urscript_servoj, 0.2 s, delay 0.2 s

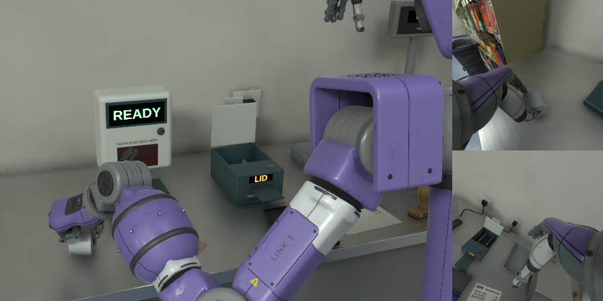R joints 134 23 -68 93 -102 107 -114, 483 -35 422, 0 0 -100, 100 0 0, 96, tips 15 -12 123, 21 106 124, 4 106 125, -13 107 122. L joints 7 38 38 111 29 -74 62, 408 544 57, 46 -18 -87, -37 -93 0, 23, tips 15 -19 124, 15 -71 125, 6 -44 69, -10 -40 61. Torso joints 480. Camera -573 661 628, 85 -35 -38, -37 -93 4
servoj([2.3331, 0.4035, -1.1869, 1.6209, -1.7747, 1.8683, -1.9952]) # right
rq_move(0) # right
set_thumb([0.015, -0.012, 0.123]) # right
set_index([0.021, 0.106, 0.124]) # right
set_middle([0.004, 0.106, 0.125]) # right
set_ring([-0.013, 0.107, 0.122]) # right
servoj([0.1169, 0.6631, 0.6678, 1.9431, 0.5012, -1.2830, 1.0817]) # left
rq_move(193) # left
set_thumb([0.015, -0.019, 0.124]) # left
set_index([0.015, -0.071, 0.125]) # left
set_middle([0.006, -0.044, 0.069]) # left
set_ring([-0.010, -0.040, 0.061]) # left
set_torso([0.480])

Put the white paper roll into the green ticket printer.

servoj([2.3306, 0.4040, -1.1879, 1.6221, -1.7752, 1.8669, -1.9945]) # right
servoj([0.1348, 0.7661, 0.7002, 2.0086, 0.6111, -1.4065, 1.0700]) # left
rq_move(232) # left
set_thumb([0.016, -0.033, 0.122]) # left
set_index([0.017, -0.057, 0.122]) # left
set_middle([0.006, -0.044, 0.065]) # left
set_ring([-0.010, -0.041, 0.057]) # left
